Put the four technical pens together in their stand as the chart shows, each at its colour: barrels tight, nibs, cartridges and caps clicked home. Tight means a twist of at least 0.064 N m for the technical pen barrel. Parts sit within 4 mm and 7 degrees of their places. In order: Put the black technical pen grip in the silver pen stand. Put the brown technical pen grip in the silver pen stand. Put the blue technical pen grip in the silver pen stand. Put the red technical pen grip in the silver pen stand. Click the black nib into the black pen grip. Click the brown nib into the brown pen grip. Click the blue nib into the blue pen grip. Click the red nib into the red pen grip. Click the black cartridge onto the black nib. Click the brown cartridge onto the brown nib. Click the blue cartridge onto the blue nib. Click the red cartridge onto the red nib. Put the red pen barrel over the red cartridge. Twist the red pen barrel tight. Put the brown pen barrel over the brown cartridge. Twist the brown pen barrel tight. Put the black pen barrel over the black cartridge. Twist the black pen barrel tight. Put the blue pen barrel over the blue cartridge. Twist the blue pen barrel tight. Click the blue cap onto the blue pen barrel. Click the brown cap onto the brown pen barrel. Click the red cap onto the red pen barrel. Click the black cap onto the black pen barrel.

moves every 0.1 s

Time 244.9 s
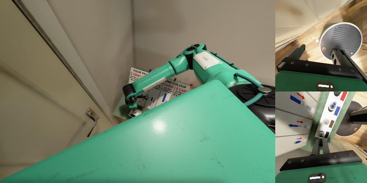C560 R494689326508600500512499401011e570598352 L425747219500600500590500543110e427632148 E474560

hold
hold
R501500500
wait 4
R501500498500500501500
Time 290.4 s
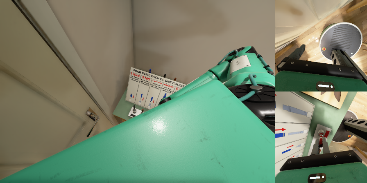C560 R539693307499600500512500401011e612589337 L425746220500600500590500543110e427632148 E474560

R500504499
R500504499
R500499499
hold
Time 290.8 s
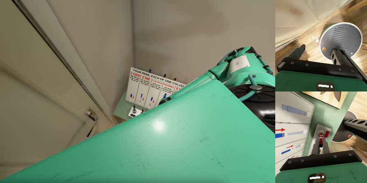C560 R539693307500600500512500401011e612590337 L425746220500600500590500543110e426632148 E474560

R500500500
hold
hold
hold
R500499499501500500519
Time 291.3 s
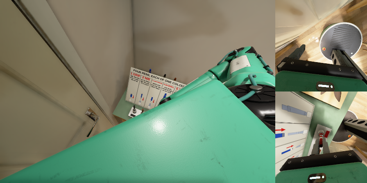C560 R539693307499600500512500401011e612590337 L425746220500600500590500543110e426632148 E474560

hold
R500500499
hold
hold
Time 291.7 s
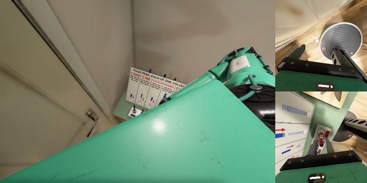C560 R539693307499600500512500401030e612590337 L425746220500600500590500543110e427632148 E474560

R500495499
R500489499
R500480500
R501472500500499500500
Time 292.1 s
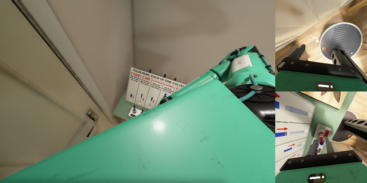C560 R539689307499600500512500401030e613588336 L425746220500600500590500543110e427632148 E474560

R507463507500497500500
R515458515500493500500
R522456522500490500500
R525458526500489499500
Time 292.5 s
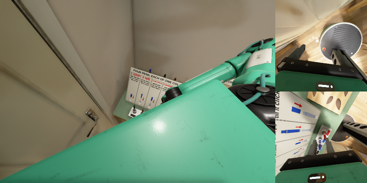C560 R544672313499600500521500402030e624574331 L425746220500600500590500543110e427632148 E474560

R527461528500488499500
R528463530500487500500
R529465531500486500500
R530467533500485499500
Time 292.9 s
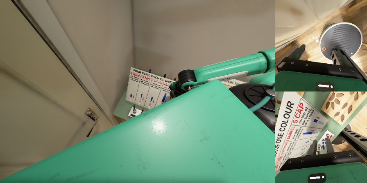C560 R556657326499600500539500408030e638560316 L425746220500600500590500543110e426632148 E474560

R531471534500483499500
R531474535500482500500
R532479534500481500500
R532485532501481499500e509496478
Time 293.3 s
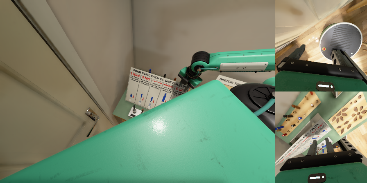C560 R569646340499600500561500420030e646554302 L425746220500600500590500543110e426632148 E474560

R534491533501482499500e507499483
R537495535500482500500e505500487
R539500535500483500500
R541505534500484499500
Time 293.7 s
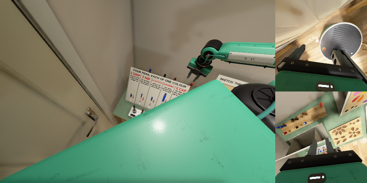C560 R584643355499600500579500439030e648553296 L425745220500600500590500543110e426631148 E474560

R542511533501485499500
R542515533501486500500
R539522531501488500500
R534530527500490499500
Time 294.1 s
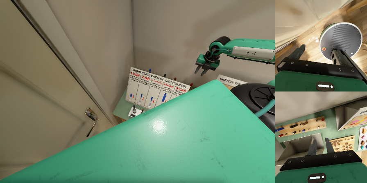C560 R602650369499600500590501456030e647553299 L425745220500600500590500543110e426631148 E474560

R525539521500493499500
R516547514501496499500
R509551508
R506554504e483512531
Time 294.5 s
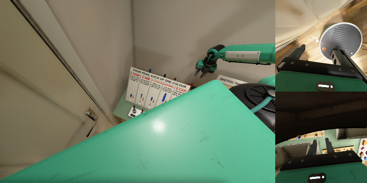C560 R610666375500600500592500462030e642557309 L425745219500600500590500543110e426631148 E474560

R503548502e483512529
R500538501e485512524
R499527499
R499518499
